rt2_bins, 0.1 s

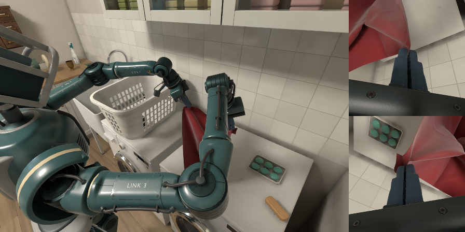R 557 -364 1190, 37 -11 -92, -55 77 -31, 1. L 575 -142 1193, 37 -27 -89, 73 68 10, 2. Camera 70 -585 1614, 55 59 -58, 69 -72 -7

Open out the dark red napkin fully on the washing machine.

0 133 123 137 119 127 141 255 131 130 137 127 125 129 243
